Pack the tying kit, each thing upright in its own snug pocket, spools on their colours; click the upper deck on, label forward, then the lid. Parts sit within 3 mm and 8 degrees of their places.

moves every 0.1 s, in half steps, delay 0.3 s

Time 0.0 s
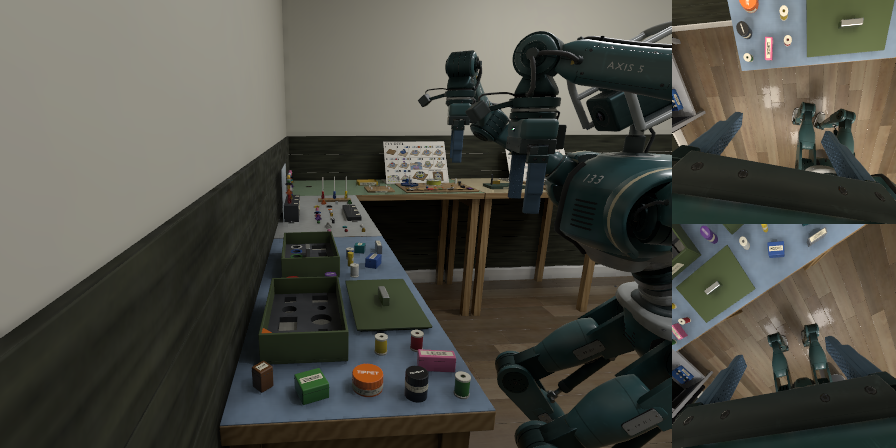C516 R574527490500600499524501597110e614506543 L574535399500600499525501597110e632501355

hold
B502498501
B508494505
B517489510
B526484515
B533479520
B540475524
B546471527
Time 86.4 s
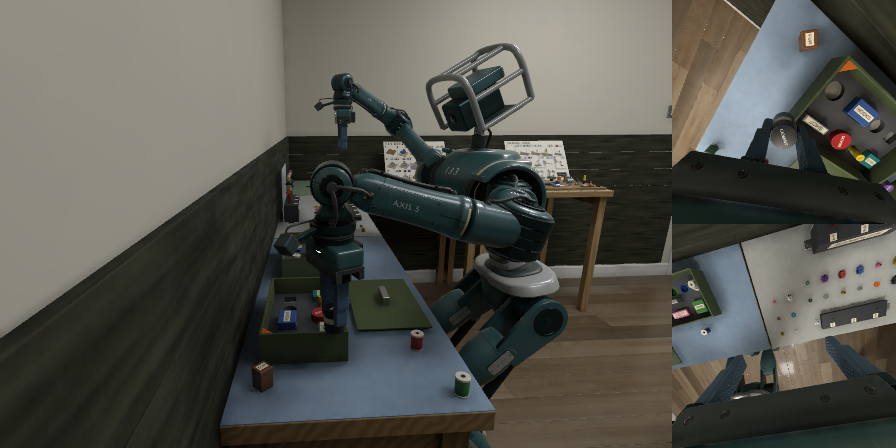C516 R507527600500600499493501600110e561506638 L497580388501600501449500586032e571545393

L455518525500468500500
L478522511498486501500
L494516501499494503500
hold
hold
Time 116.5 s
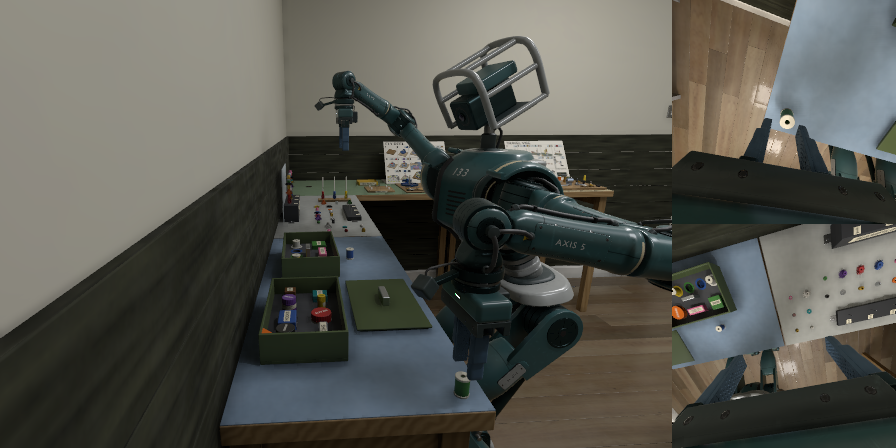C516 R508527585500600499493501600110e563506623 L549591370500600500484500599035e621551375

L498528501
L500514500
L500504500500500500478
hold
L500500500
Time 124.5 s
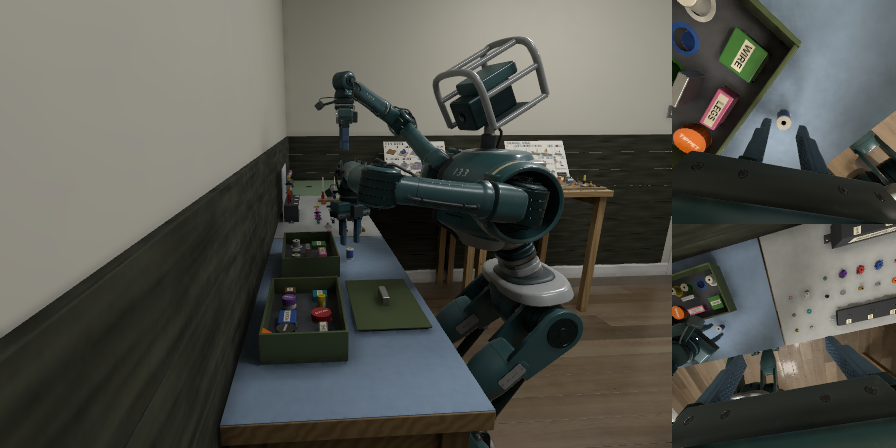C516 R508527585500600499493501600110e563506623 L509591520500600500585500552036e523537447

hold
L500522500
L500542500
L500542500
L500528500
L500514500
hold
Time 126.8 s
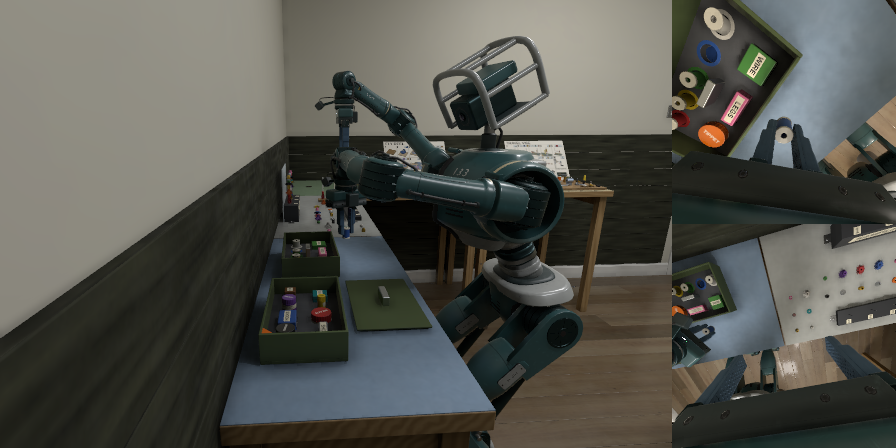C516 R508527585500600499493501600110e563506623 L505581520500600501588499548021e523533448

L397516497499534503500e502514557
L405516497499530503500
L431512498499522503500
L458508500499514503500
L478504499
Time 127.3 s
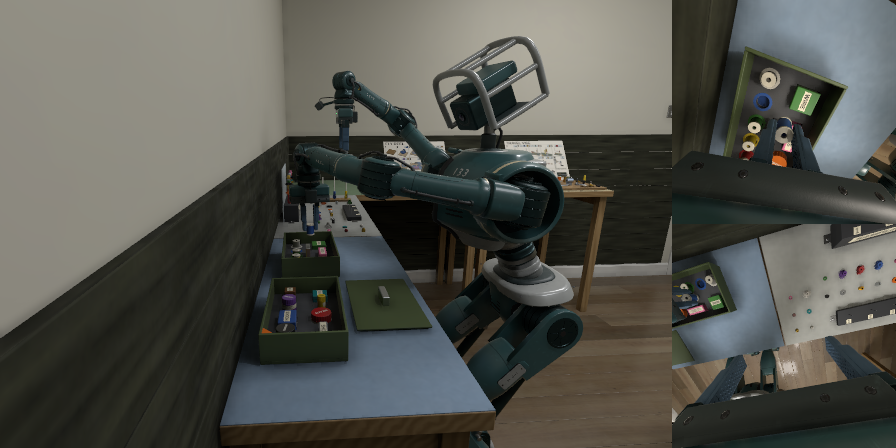C516 R508527585500600499493501600110e563506623 L478581519502600500598498519021e524534459

hold
hold
hold
hold
hold
hold
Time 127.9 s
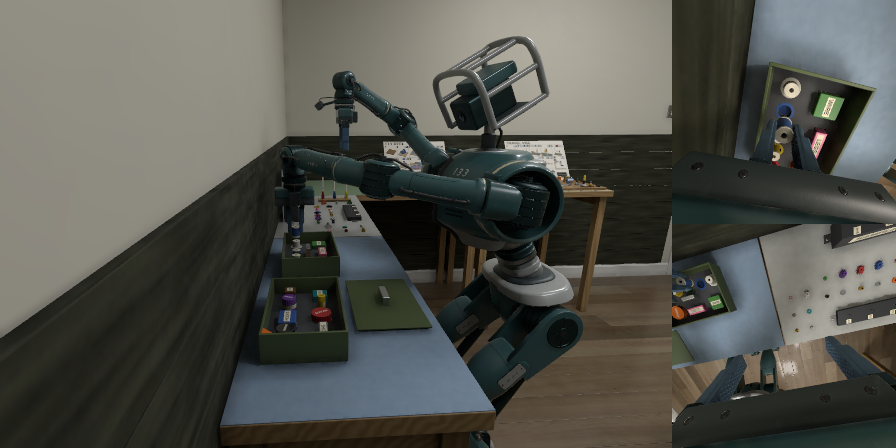C516 R508527585500600499493501600110e563506623 L470582518500600500599500511021e525536469

L501520502
L501538502
L498544501
L500542500
L500530500
L500520500
L499512498
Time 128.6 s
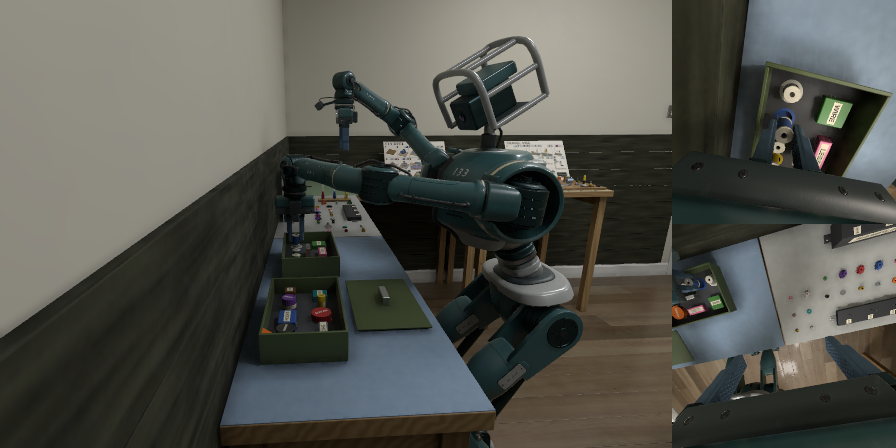C516 R508527585500600499493501600110e563506623 L470589519500600500599500511021e525539468

L500512500
hold
hold
hold
hold
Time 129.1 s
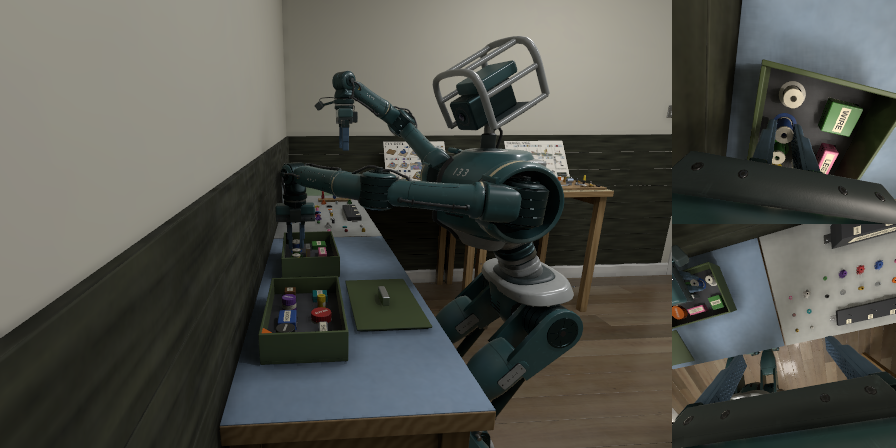C516 R508527585500600499493501600110e563506623 L470594519500600500599500511021e524542467

hold
L500508500
L500514500502502499514
L499512498502502499508
L499504498500500500500
L500500500
hold
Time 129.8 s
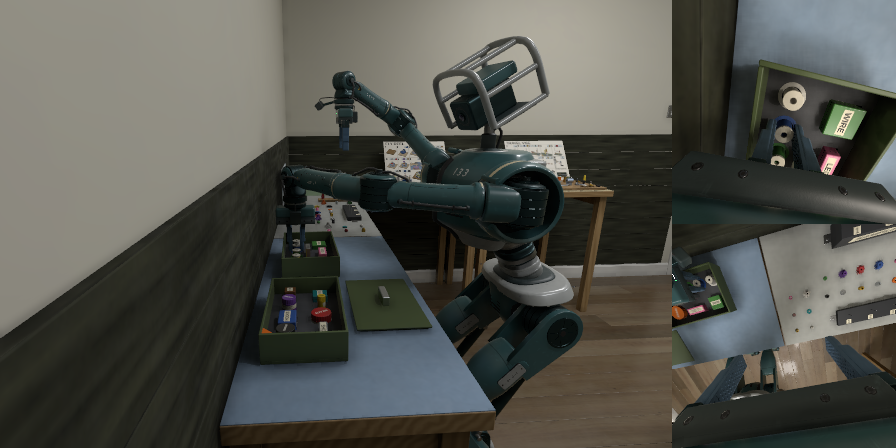C516 R508527585500600499493501600110e563506623 L470596519501600501599499510027e524543467

hold
L500496500
L502474499
L503452498
L512438488e497460480
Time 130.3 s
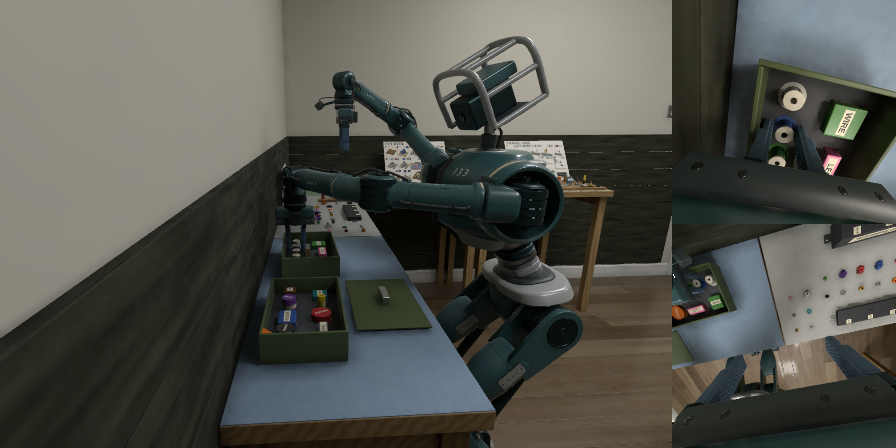C516 R508527585500600499493501600110e563506623 L470596518501600500599499511029e524543467

L522442475500500500488
L533468461
L540498454
L532514464
L521516480
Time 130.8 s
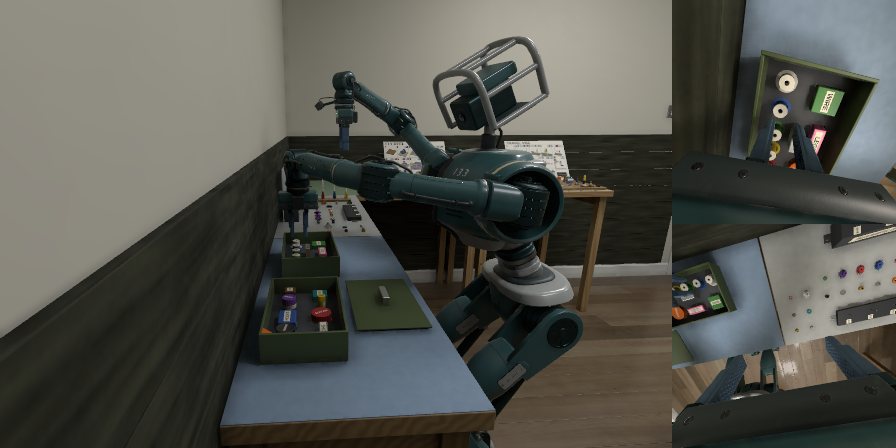C516 R508527585500600499493501600110e563506623 L473583515500600501599500511022e524536462

L509510492
hold
hold
hold
hold
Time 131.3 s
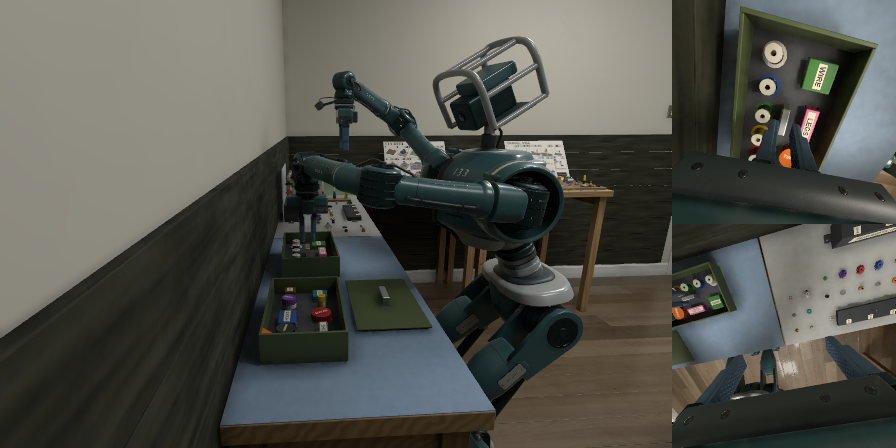C516 R508527585500600499493501600110e563506623 L479586508500600501599500511017e523537448

L500528500
L500552500
L500550500
L500534500
L500518500
hold
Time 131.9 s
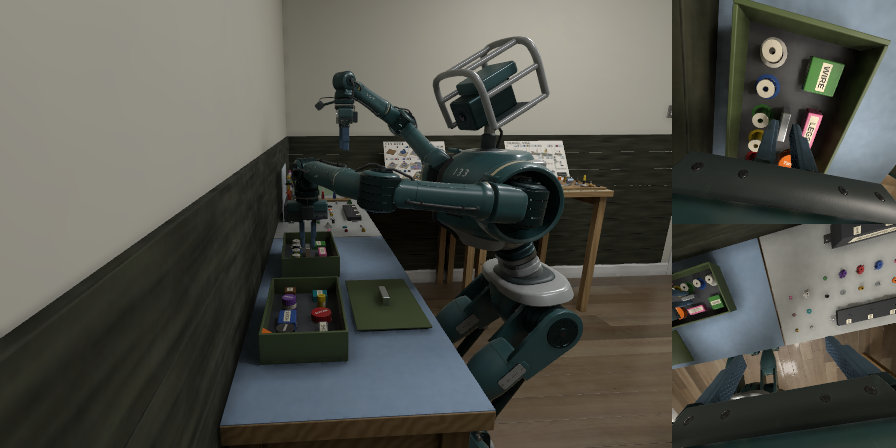C516 R508527585500600499493501600110e563506623 L479591509500600501599500511017e522540448

hold
L500498500500500500489
hold
hold
hold
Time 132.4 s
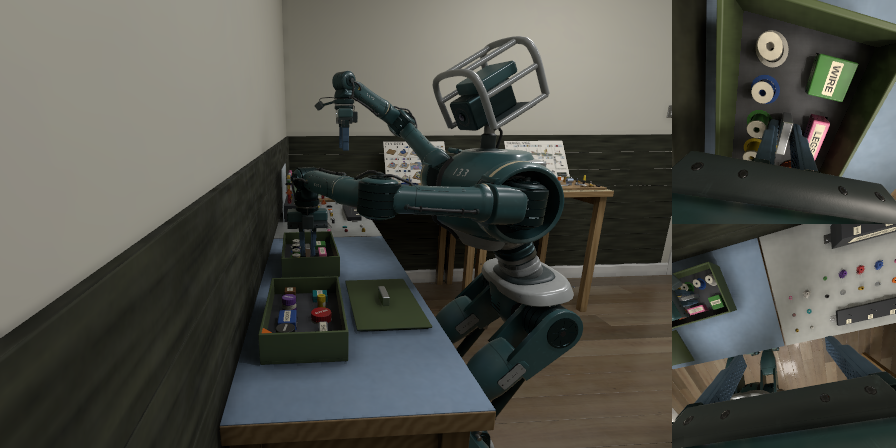C516 R508527585500600499493501600110e563506623 L479596508500600500599500511017e522543447

L500494500
L500470500e501480502
L500442496e503464498
L501426471e504460479
L502426442e508462451
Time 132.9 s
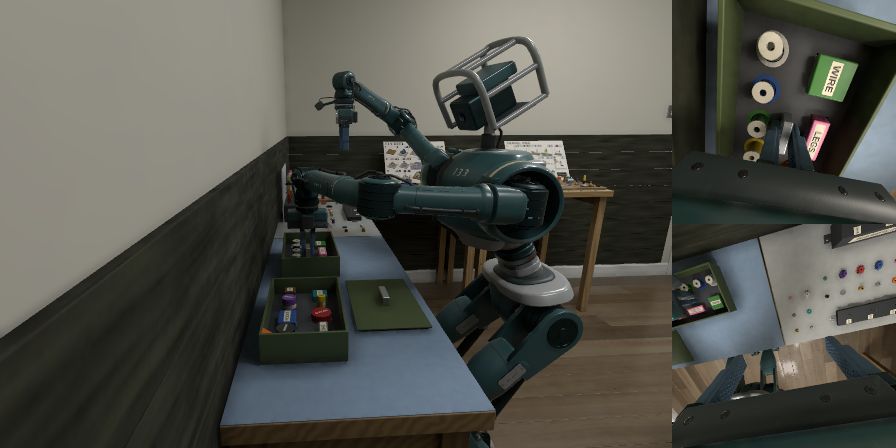C516 R507527585500600499493501600110e563506623 L479595508501600500599499511012e522542447

L503442416
L503466402
L502484396
L503492393499502498500
L504496395e530500418
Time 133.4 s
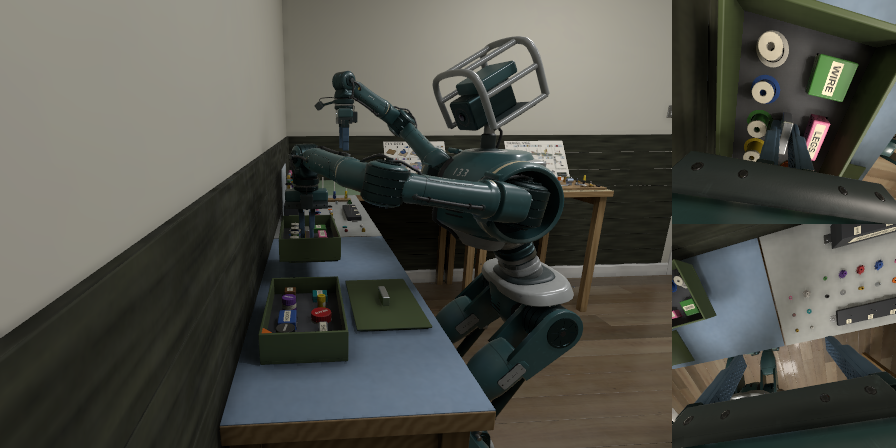C516 R508527585500600499493501600110e563506623 L480579495500600501599500511012e524534438

L504498395e533498424
L504496395500500500500e537502426
L503496393e538504432
L504496395500502500500e540504438
L504496395e542506442
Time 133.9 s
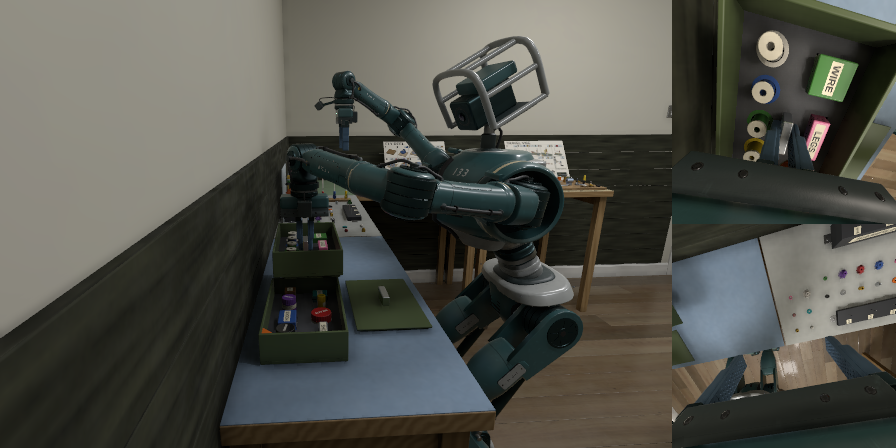C516 R508527585500600499493501600110e563506623 L481578466500600501600500509012e531534415

L504496395e542508446
L502498396e540504454
L502498403
L502496412
L501494436500502500500
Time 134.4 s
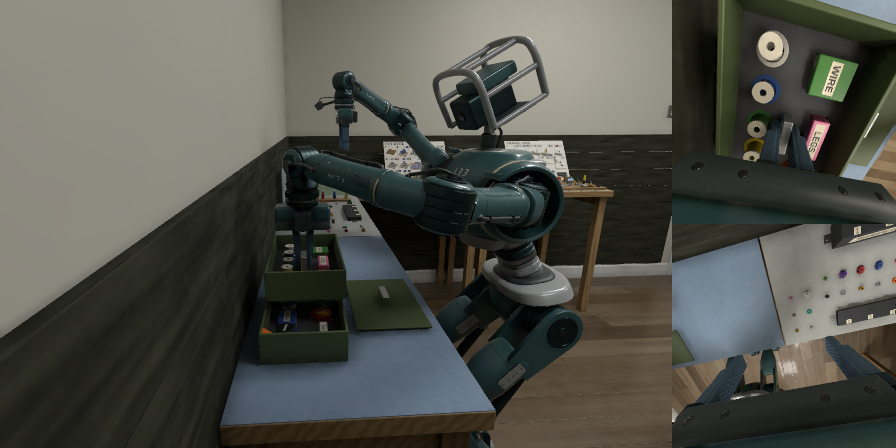C516 R508527585500600499493501600110e563506623 L483578437500600501600500508012e543536398

L502496461
L502498485
L501498495
hold
hold
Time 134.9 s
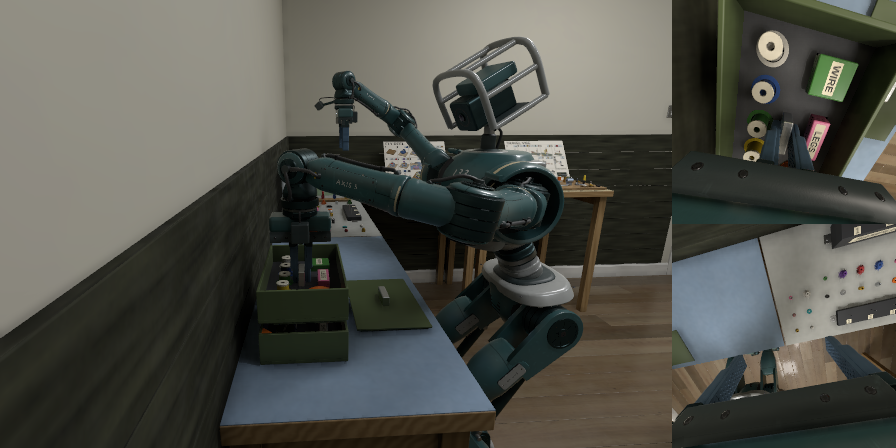C516 R508527585500600499493501600110e562506623 L484578419500600501600500507012e550537390

L499496503
hold
hold
hold
L500506500
L500514500
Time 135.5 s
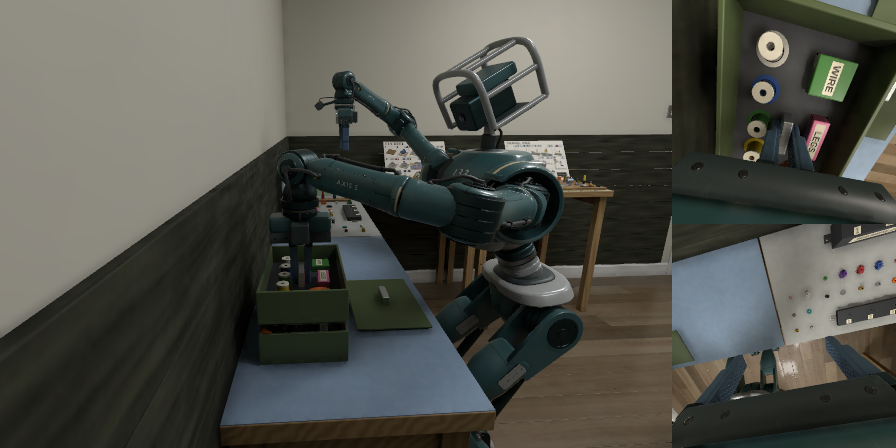C516 R508527585500600499493501600110e562506623 L484578419500600501600500507012e551538390

L502516499
L502512499
L500508500
L500508500
L500508500
L500514500
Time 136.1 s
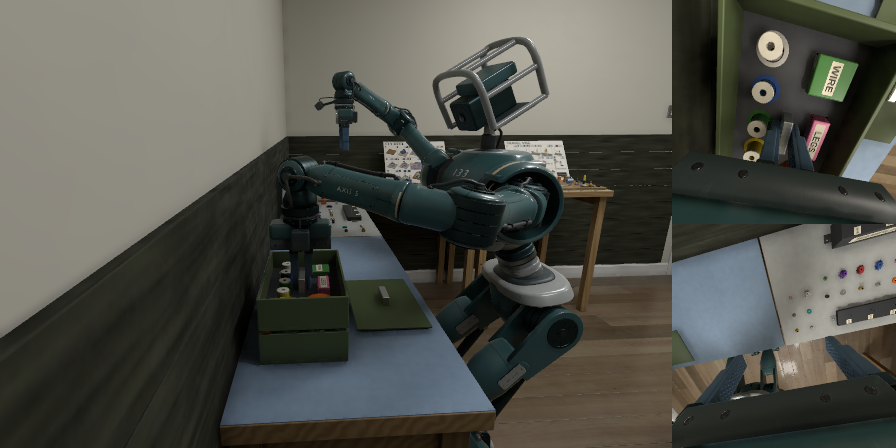C516 R508527585500600499493501600110e562506623 L484582419500600501600500507012e551539390

L500518500
L500522500
hold
hold
hold
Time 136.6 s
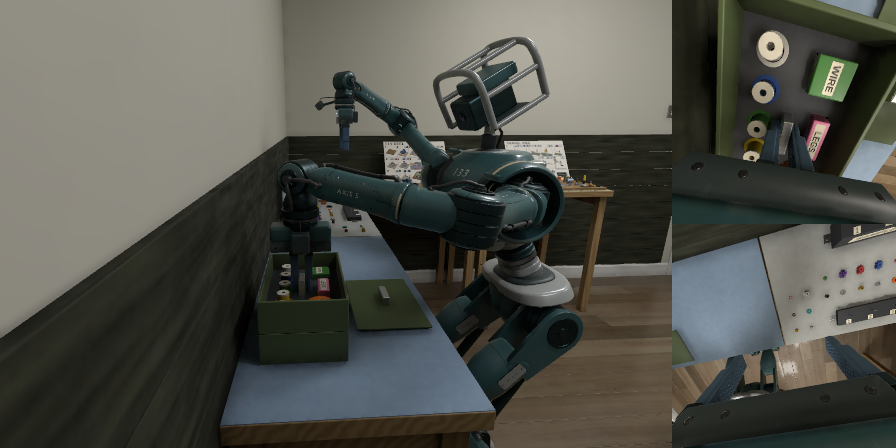C516 R508527585500600499493501600110e563506623 L484582419500600500600500508012e551540390

L500510500
L500498500
L500496500
hold
L500494500
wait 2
L500498500500500500515
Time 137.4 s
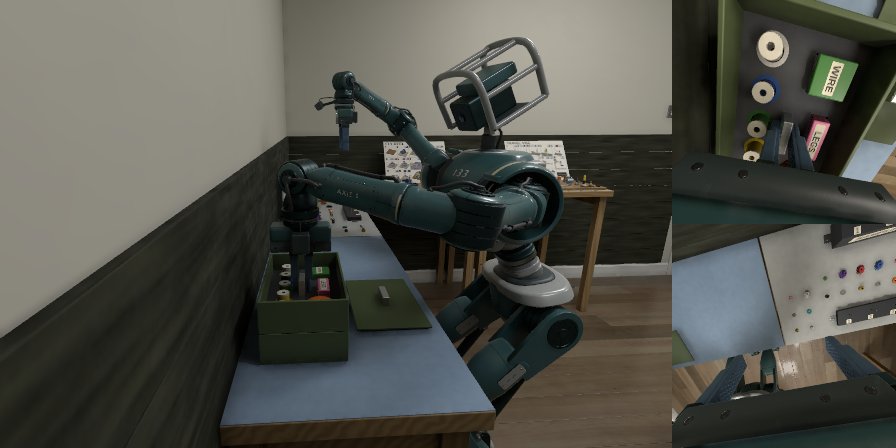C516 R508527585500600499493501600110e562506623 L484582419500600500600500508012e551540390

L500498500500500500505
L501500502
hold
L500486500e501484502
L500460500e500474504
L508438505e500474504
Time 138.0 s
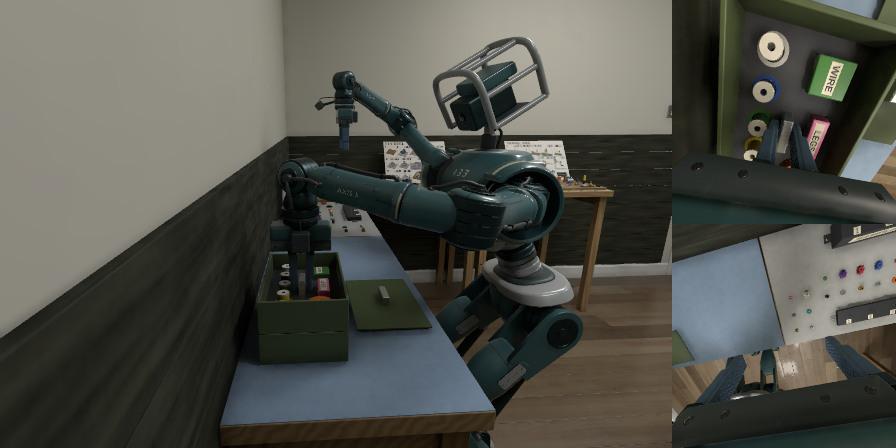C516 R508527585500600499493501600110e563506623 L484582419500600500600500508017e551540390

L524430513
L550444528500500500513
L579474545
L598504557
L605524560
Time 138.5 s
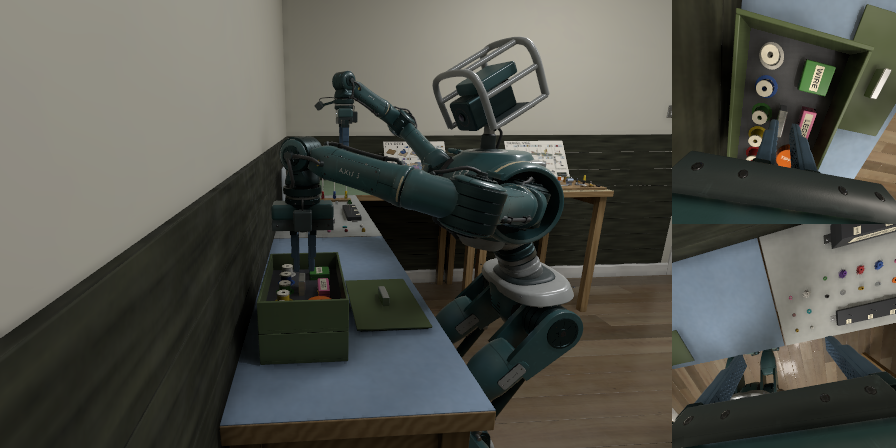C516 R508527585500600499493501600110e562506623 L486570420500600501600500507017e551534390

L602536560e531508479
L602546560
L591552553
L573558542
L548554529
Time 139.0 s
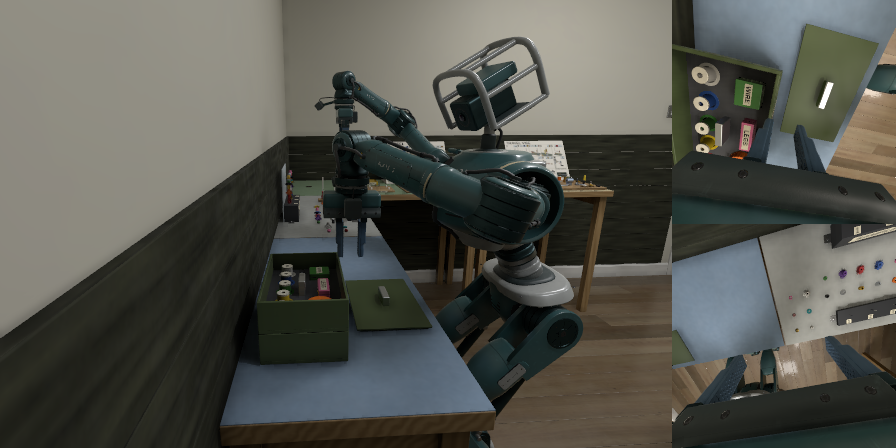C516 R508527585500600499493501600110e562506623 L510571435499600500600501507030e560535384

L525544515
L508526505
L503512501
hold
hold
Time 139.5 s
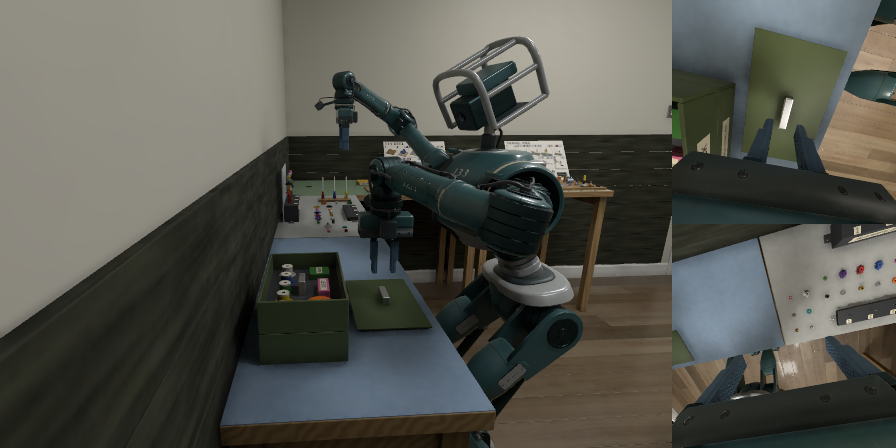C516 R508527585500600499493501600110e562506623 L526584445499600500600501508030e563539381

hold
hold
L498522501
L498544501
L500556500
L502554499500498500500
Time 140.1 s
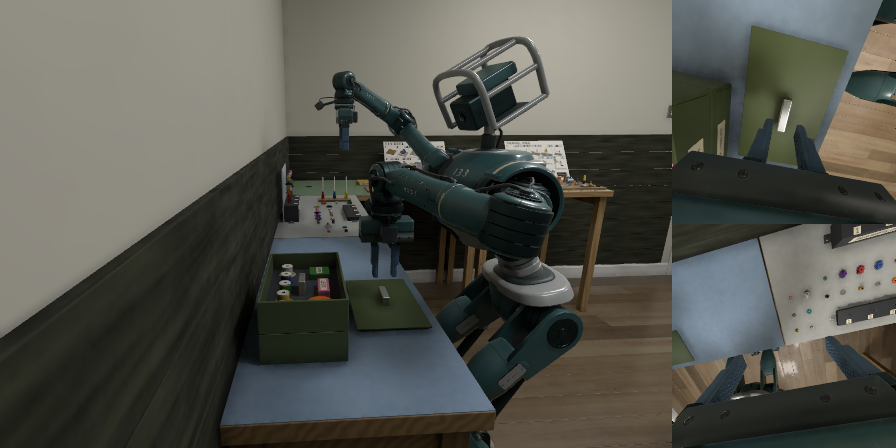C516 R508527585500600499493501600110e563506623 L526586445500600500600500508030e564540381

L502542499e502510499
L500526500500500500500e500502500
L498512501
hold
hold
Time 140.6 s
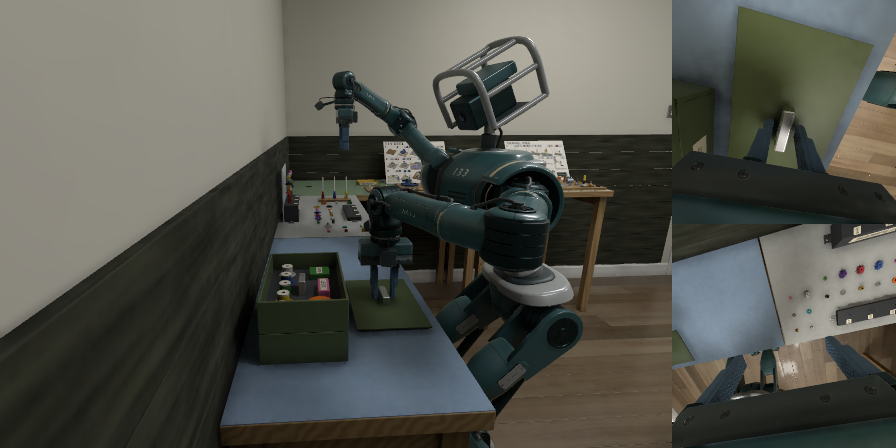C516 R508527585500600499493501600110e563506623 L526599445500600500600500508030e564544381

L500498500500500500478
hold
hold
hold
hold
hold
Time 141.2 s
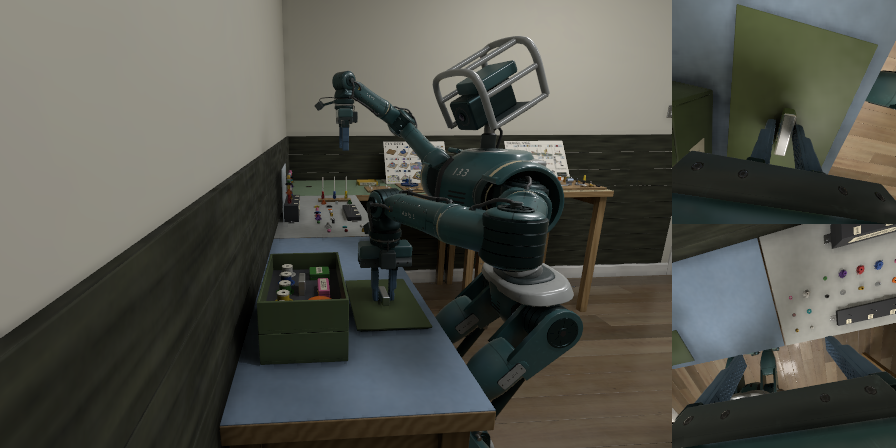C516 R508527585500600499493501600110e563506623 L526600445500600500600500508020e563545381

L500496500
L500470500
L500438500
L500410500
L500394500
L497394499
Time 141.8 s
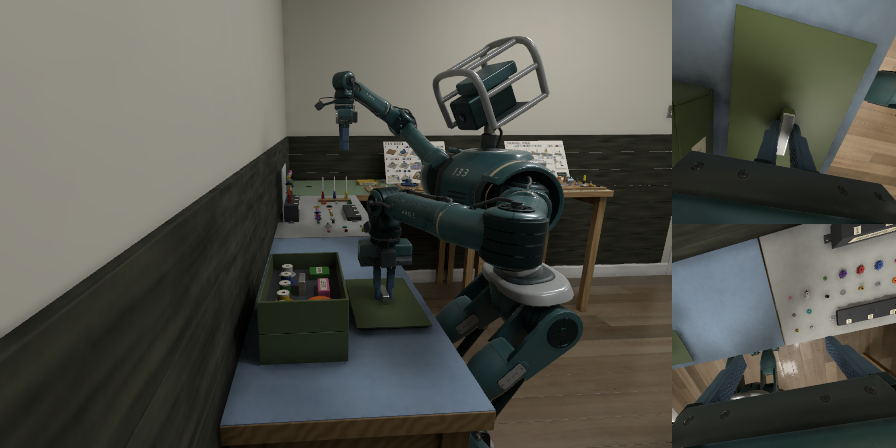C516 R508527585500600499493501600110e563506623 L526598445500600500600500508015e564544381

L490406495e493460511
L462432476
L433458459
L412482448
L406498445
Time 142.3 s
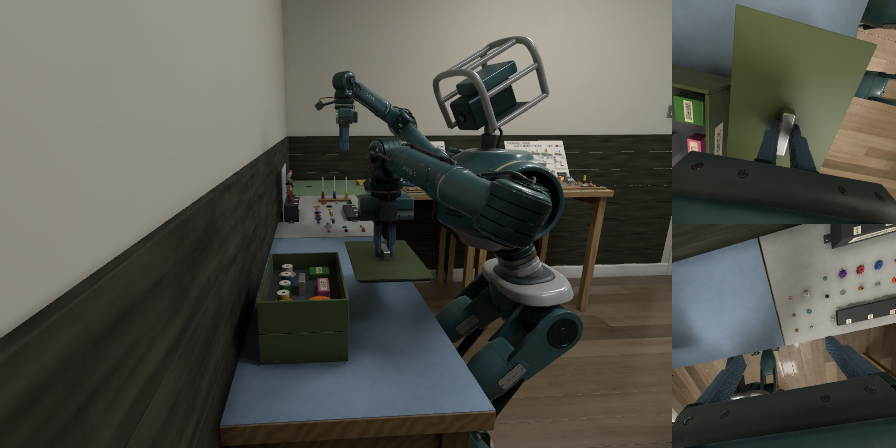C516 R508527585500600499493501600110e563506623 L525572445500600500600500508015e563534383

L405506443
L404506442e474496518
L408504446
L416504451
L438504463
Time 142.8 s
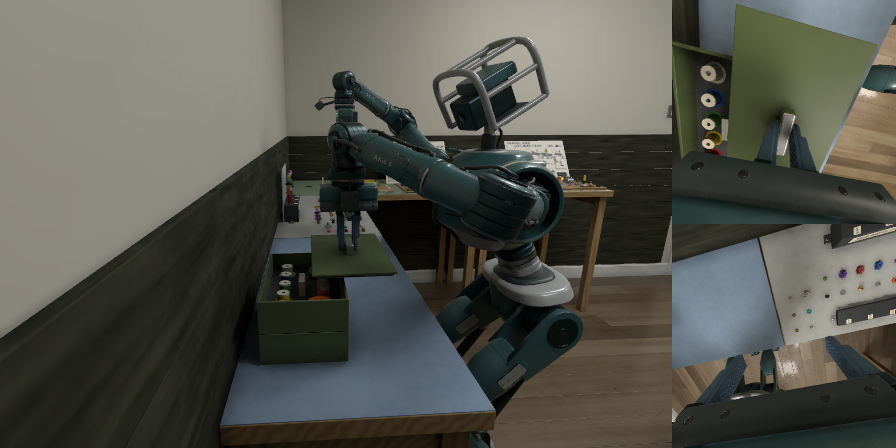C516 R508527585500600499493501600110e563506623 L504566431501600501600499508015e558534386

L460504477
L482502490
L493500497
hold
hold
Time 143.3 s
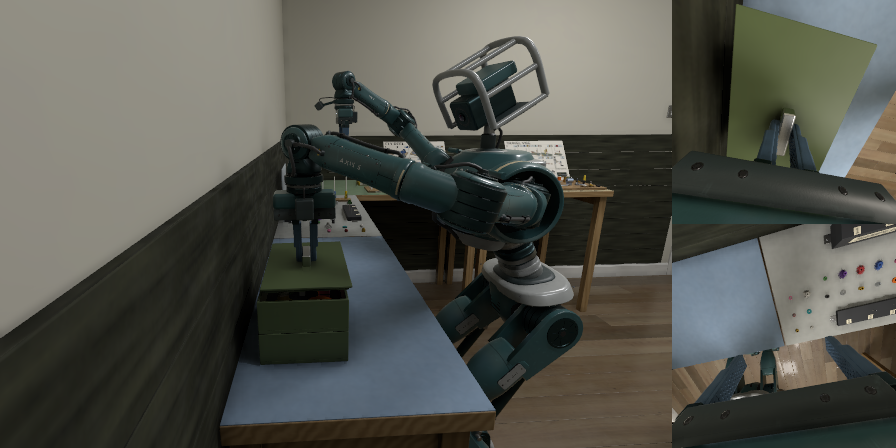C516 R508527585500600499493501600110e563506623 L485567420501600501600499508015e550533391

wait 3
L500508500
L500514500
L500516500
L501512502
L501510502
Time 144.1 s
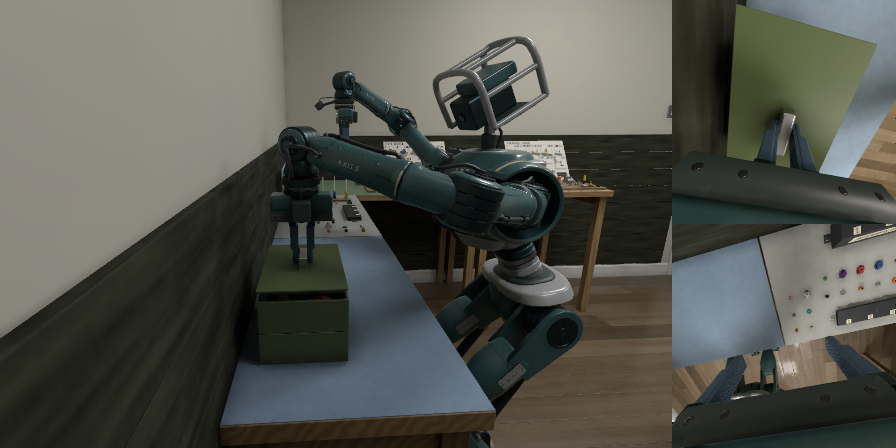C516 R508527585500600499493501600110e563506623 L484569419500600501600500508015e550534391

L500510500
L499512498
L500514500
L500520500
L500526500
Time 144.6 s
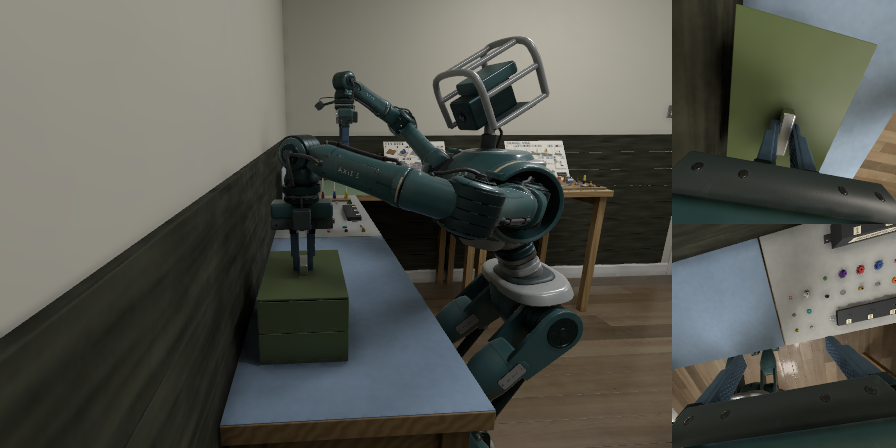C516 R508527585500600499493501600110e563506623 L485572419500600501600500508015e551535391

L500528500
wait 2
L499512498
L499500498501500497500
L500496500
hold
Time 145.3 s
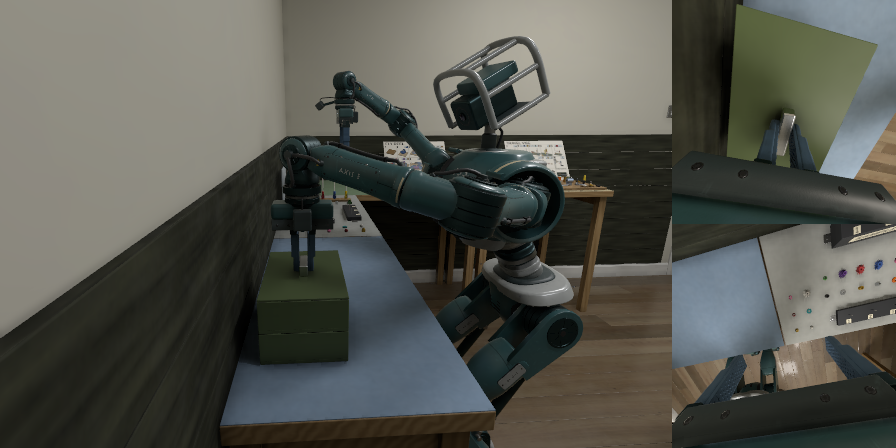C516 R508527585500600499493501600110e563506623 L485572419500600501600500508015e551536391

hold
hold
L500498500500500500515
hold
hold
L500500500
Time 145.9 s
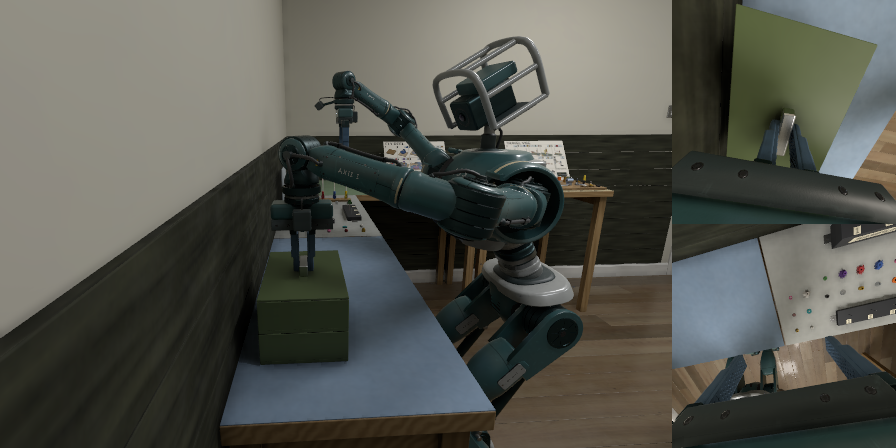C516 R508527585500600499493501600110e563506623 L485572419500600501600500508015e551536391

L500496500499500498540
L500470500499500498540e495482508
L503442501500500500540e498470508
L519424500e511458503
L538424500e529446494
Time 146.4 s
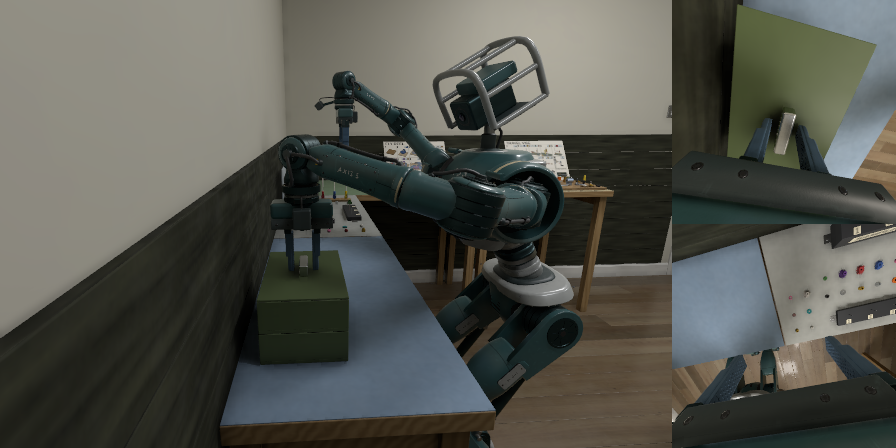C516 R508527585500600499493501600110e563506623 L485571419501600500600499508039e550535391

L562438502e542454481
L573458505e553466472
L562478502e548480475
L540488501
L520496502
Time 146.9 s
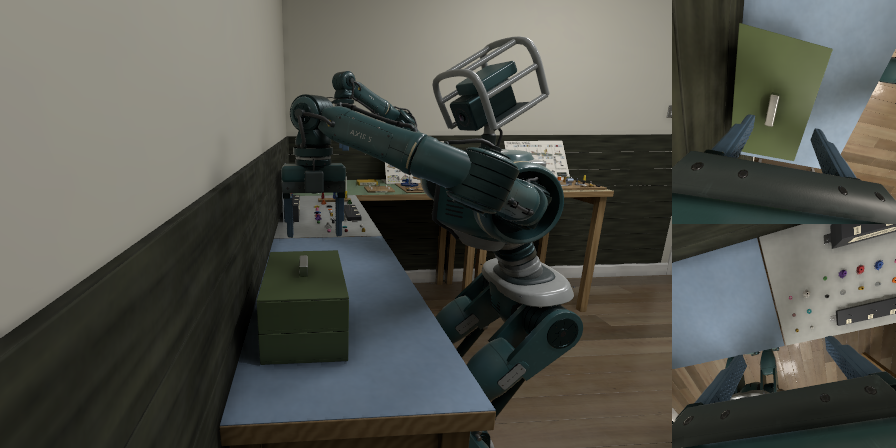C516 R508527585500600499493501600110e562506623 L492554420500600501600500508079e555524390

hold
hold
hold
hold
hold
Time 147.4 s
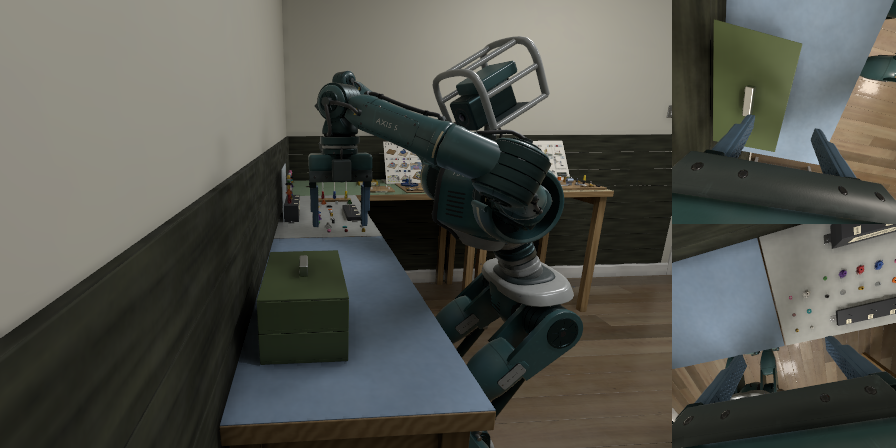C516 R508527585500600499493501600110e563506623 L502550421500600501600500508079e562522386

hold
hold
hold
hold
hold
